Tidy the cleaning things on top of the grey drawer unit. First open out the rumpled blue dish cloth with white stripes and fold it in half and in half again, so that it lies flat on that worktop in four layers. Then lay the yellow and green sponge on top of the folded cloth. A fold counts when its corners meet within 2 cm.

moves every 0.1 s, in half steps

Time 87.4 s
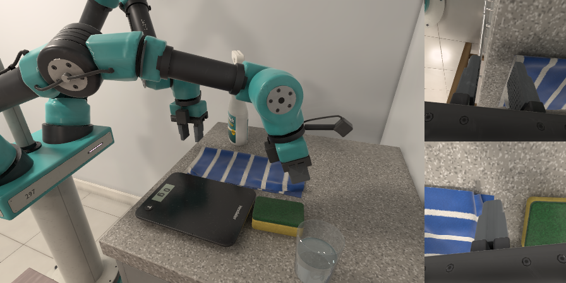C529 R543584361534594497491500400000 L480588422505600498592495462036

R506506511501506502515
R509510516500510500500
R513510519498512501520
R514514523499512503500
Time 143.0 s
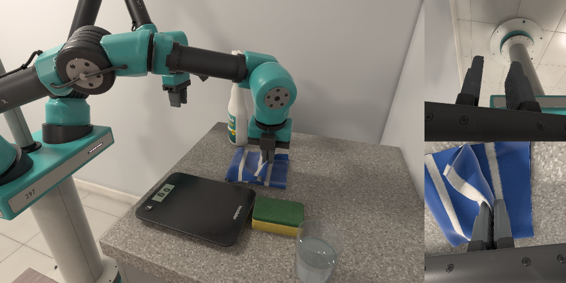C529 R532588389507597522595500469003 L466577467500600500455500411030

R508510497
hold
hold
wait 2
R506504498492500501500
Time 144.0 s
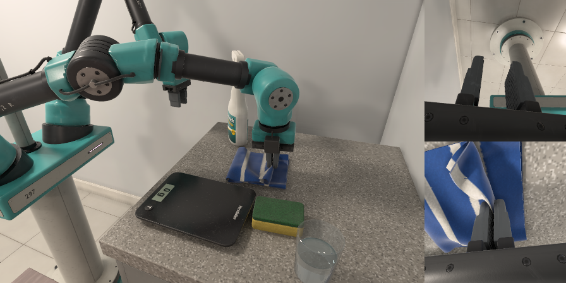C529 R535591388508599512595496469003 L466577467500600500455500411030

R505516496489500497513
R502510499493500498500
hold
R500500500
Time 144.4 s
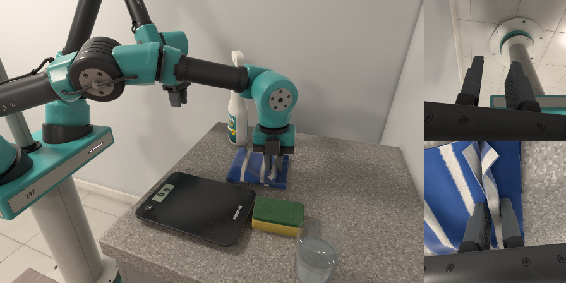C529 R536594388509599504595493470016 L466577467500600500455500411030

hold
R506498498499500498500
R511498496498500494500
R519498494497500491500
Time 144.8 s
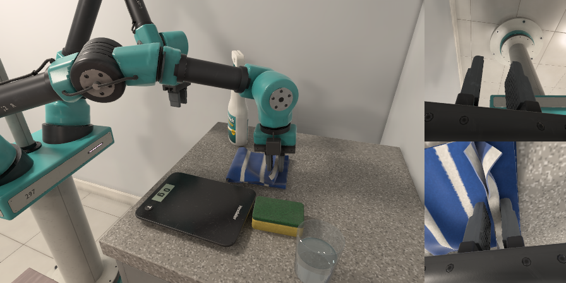C529 R537594387511599504595491470016 L466577467500600500455500411030

R525496492496500487500
R523498492496500487500
R517498494499500490500
R509500497500500494500
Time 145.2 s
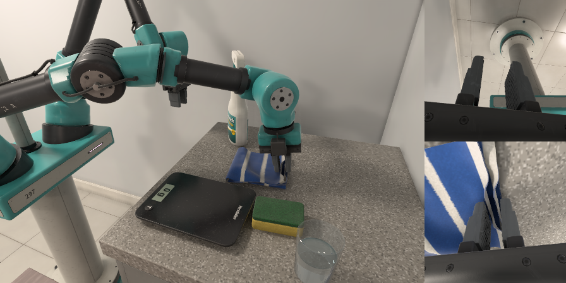C529 R541593386519598501594482470016 L466577467500600500455500411030

hold
hold
hold
R504502499499500498500
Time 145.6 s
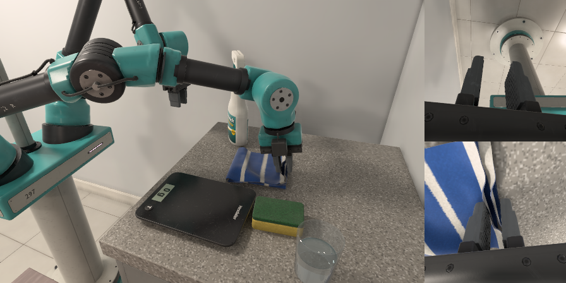C529 R542593386521598501593481470016 L466577467500600500455500411030

R510502499499500496500
R513504496498500494500
R515500495497500492500
R513490494497502492500
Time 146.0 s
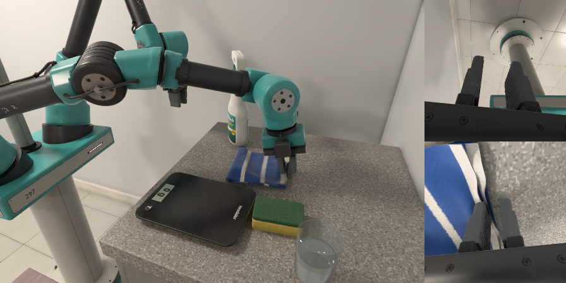C529 R545593385525597500592476470016 L466577467500600500455500411030

R507478496498500494500
R498468494
R489466493502500499500
R475470487
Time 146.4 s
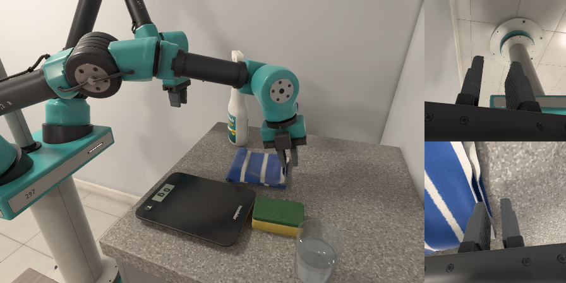C529 R543587384527596500592474470016 L466577467500600500455500411030

R462476481504500501500
R463482483504498501500
R473490488504498501500
R485496494503500501500
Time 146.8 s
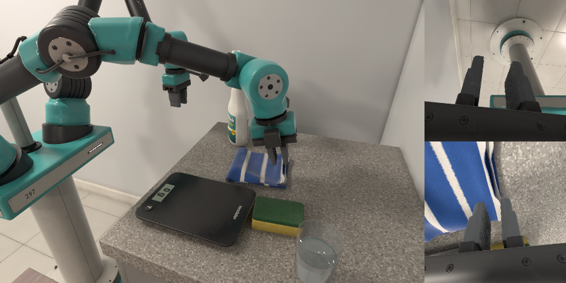C529 R537584381527596503592475471016 L466577467500600500455500411030

hold
hold
hold
R499506504501500504484
R497512511501500508500
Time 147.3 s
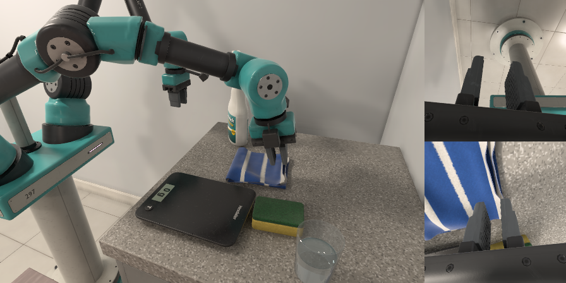C529 R536584381525597503592477470015 L466577467500600500455500411030

R497518518503500514500
R498520520503500516500
R499520517503500514500
R498514513501500510500
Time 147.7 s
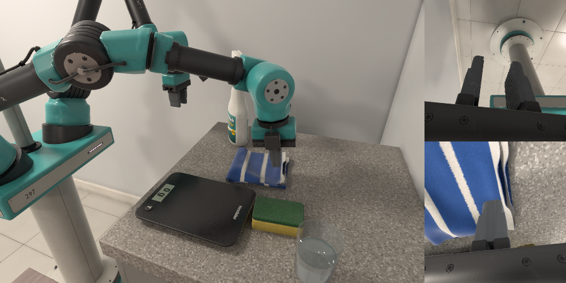C529 R536588384516599505594487470000 L466577467500600500455500411030

R499514511500500506500
R499516509
R502520512
R506522513
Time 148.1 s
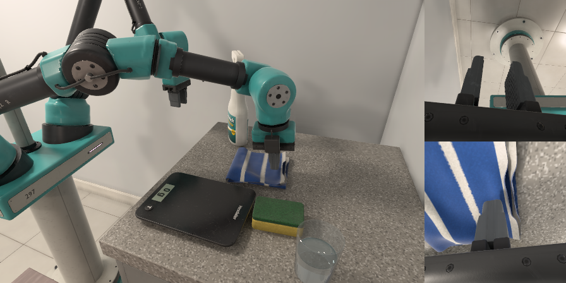C529 R536591387513599505595489470000 L466577467500600500455500411030

R513520508497500499500
R519512500494500496500
R518510496494500496500
R511510496495502497500
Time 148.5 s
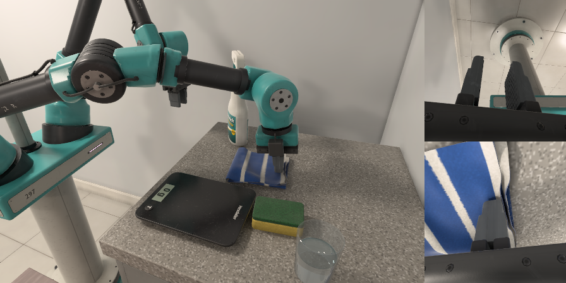C529 R539595387515599502594486470000 L466577467500600500455500411030

R506510498
R502504499500500500500
hold
R501500502
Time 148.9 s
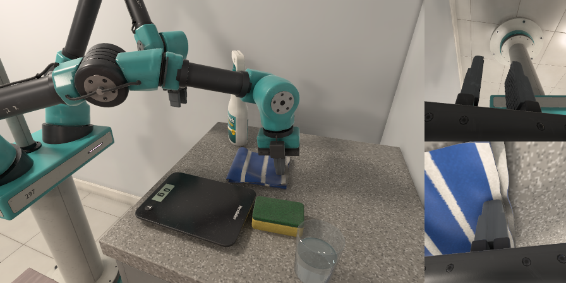C529 R540596387515599501594486470000 L466577467500600500455500411030

R502488506506500498500
R503474514511498496500
R505468528516496492500
R511474545522496491500
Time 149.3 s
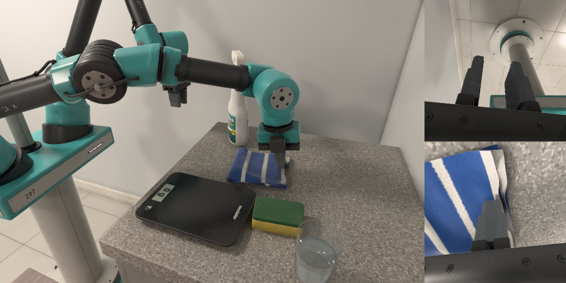C529 R540592390518598508594486470000 L466577467500600500455500411030

R515484558528496489500
R517494564530496488500
R515506550522496491500
R513518532513498494500
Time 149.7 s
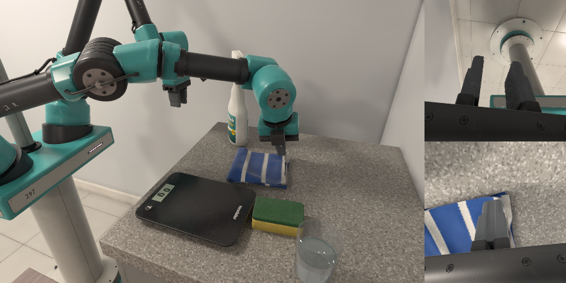C529 R543589401524594526594484470000 L466577467500600500455500411030

R511524515
R506522506502500499500
R503518501
R501508497
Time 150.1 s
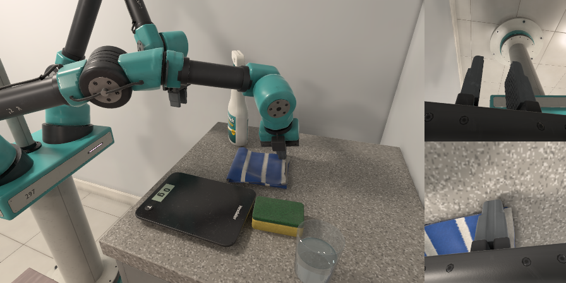C529 R545594405526592529594483470000 L466577467500600500455500411030

hold
R500506500
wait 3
R499496498
R496484495
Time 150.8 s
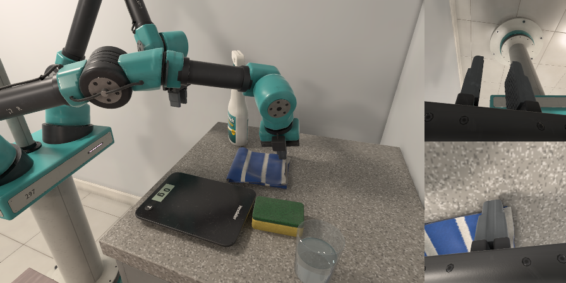C529 R545594404526592529594483470000 L466577467500600500455500411030

R494466487500502500500
R491454478501508502500
R489458466501518504500
R487466454501530504518
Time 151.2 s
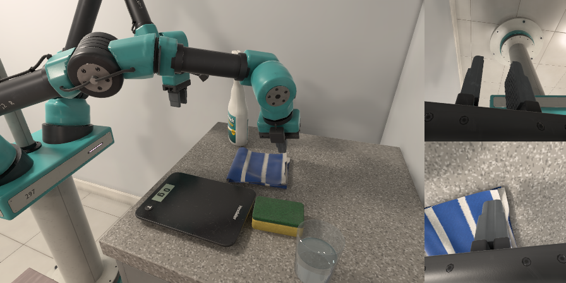C529 R543585398527592527591485460000 L466577467500600500455500411030

R482478445502540506500
R480484441502546506528
R481488437502550506500
R481488437503550508520
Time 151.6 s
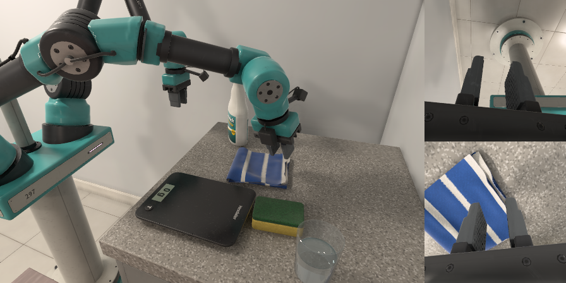C529 R539582387531593520575489435027 L466577467500600500455500411030

R479488437503550508500
R480486439502548506512
R479486437502548506500
R479488435503550508511
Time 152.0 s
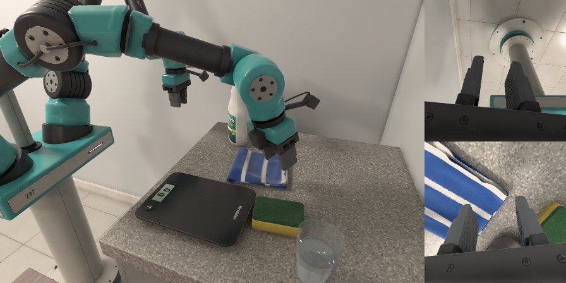C529 R534579372532594509542494410053 L466577467500600500455500411030

R479488437503550508500
R479488437502550506511
R479488435502550506500
R479488437504548507511
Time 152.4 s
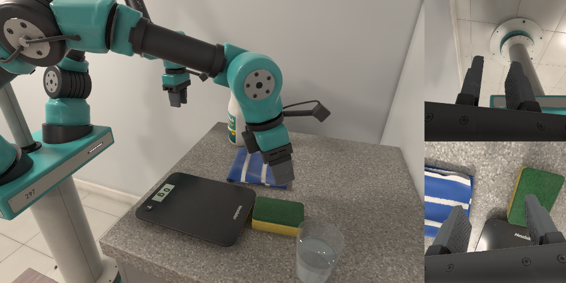C529 R530576358529596500506498400072 L466577467500600500455500411030

R478490440504548507500
R480496441502546506505
R485508454502536506500
R493524466501526504500
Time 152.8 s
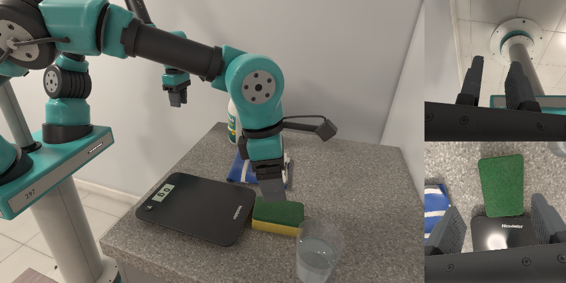C529 R526577347524597494476500403082 L466577467500600500455500411030

R498530482501514502500
R501526496
R502516499
hold
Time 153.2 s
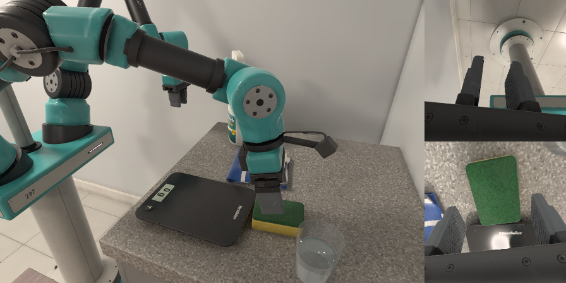C529 R526581345523597493472500404082 L466577467500600500455500411030

R500500500
hold
R500502500
R502510499
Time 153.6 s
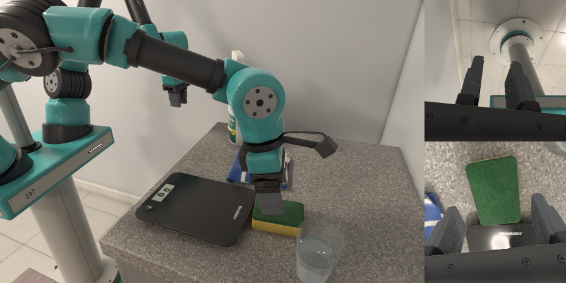C529 R526582345523597493473500404082 L466577467500600500455500411030

R504520499
R506530498
R505538496
R503540497
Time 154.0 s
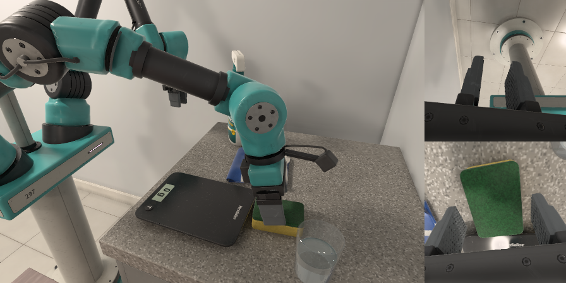C529 R527589345523597493473500404082 L466577467500600500455500411030

R504534499
R504526499
R502518499
R500510500
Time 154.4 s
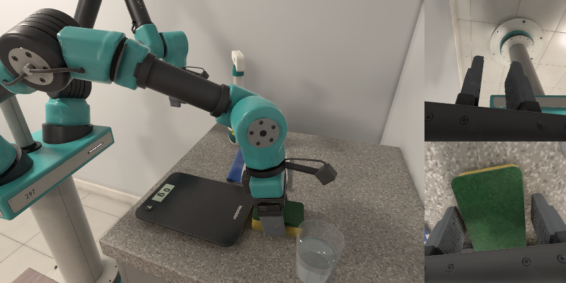C529 R528593344523597493473500404082 L466577467500600500455500411030

hold
hold
R500500500500500500466
hold
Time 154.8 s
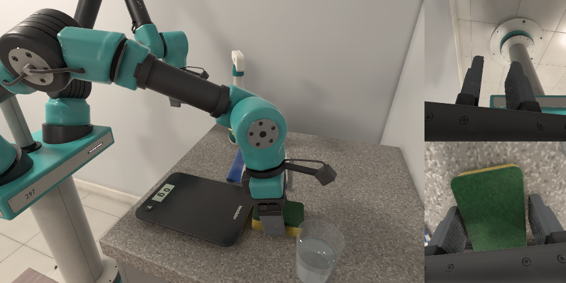C529 R528594344523597493473500404076 L466577467500600500455500411030

hold
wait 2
R500500500
hold
hold
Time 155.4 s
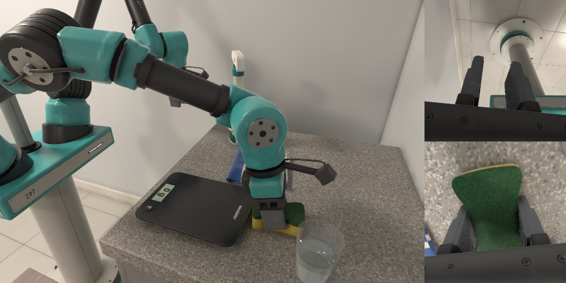C529 R528594344523597493473500404050 L466577467500600500455500411030

R501492504
R500480506
R502462512
R501452516500498500500
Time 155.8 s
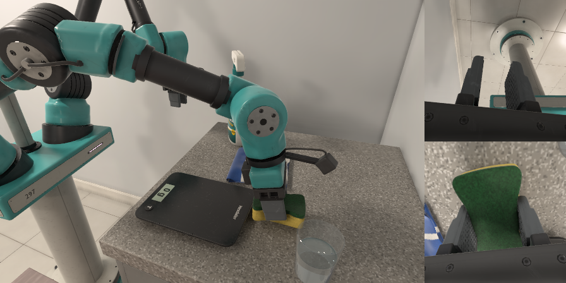C529 R528588346524597493473500404050 L466577467500600500455500411030

R504454524500490500500
R503464528500480500500
R504478537500468500500
R504492539500460500500
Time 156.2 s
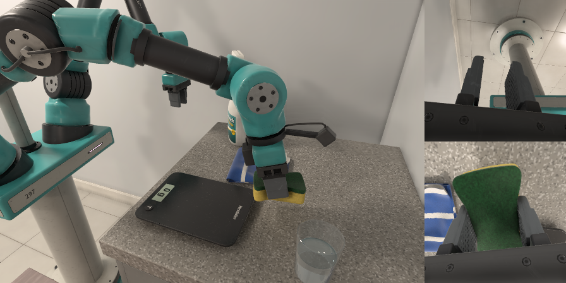C529 R529581353524597498491500400050 L466577467500600500455500411030

R505500540500456500500
R504500543500454500500
R502500544501454502500
R502500544501454502500
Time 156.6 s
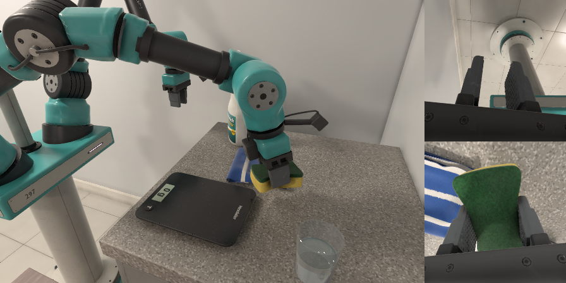C529 R529581362523597506525500403050 L466577467500600500455500411030

R503500541500452500500
R503498541500454500500
R504500543502454499500
R504500543502452499500
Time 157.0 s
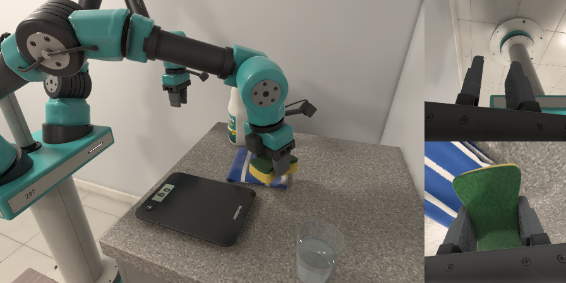C529 R530581371521597513553500415050 L466577467500600500455500411030

R501502540500454500500
R501500542500454500500
R503500541500454500500
R504500543500454500500
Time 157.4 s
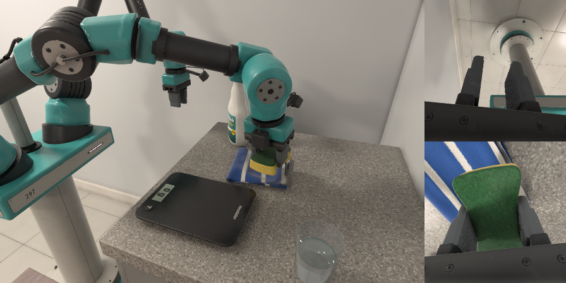C529 R530581379515597519579500439050 L466577467500600500455500411030

R501502542500456500500
R501508540501458502500
R502514537501468502500
R503524535500480500500
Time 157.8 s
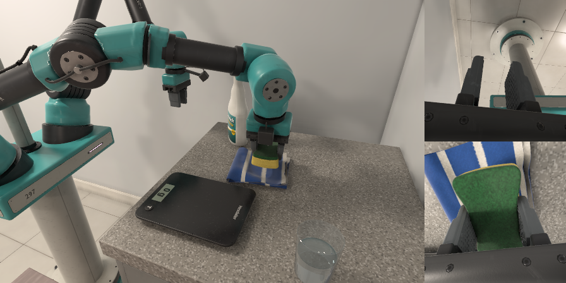C529 R531584389508597523594500467050 L466577467500600500455500411030

R502524525
R501520515500498500500
R500510506
hold
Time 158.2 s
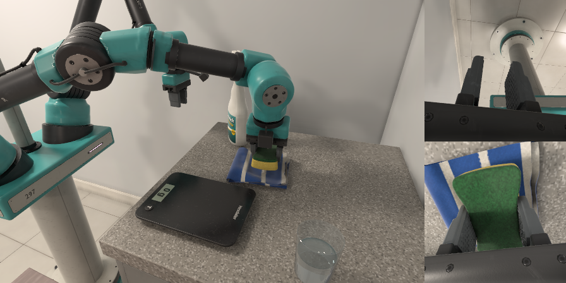C529 R531587392507597523595500469050 L466577467500600500455500411030

hold
R501508497
R501516497
R500522500
R498520501
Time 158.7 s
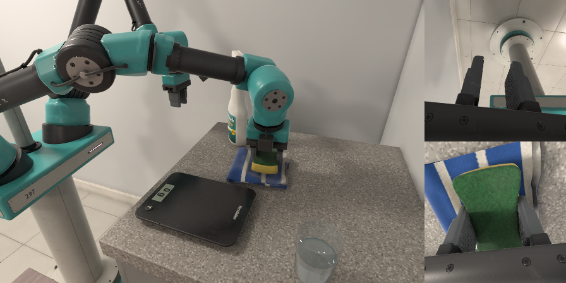C529 R531590392507597523595500469050 L466577467500600500455500411030

R500518500
R500510500500500500530
R500506500
hold
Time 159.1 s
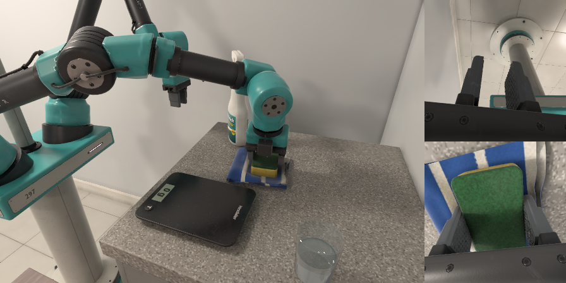C529 R531593392507597523595500469061 L466577467500600500455500411030

hold
hold
hold
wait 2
R500490500
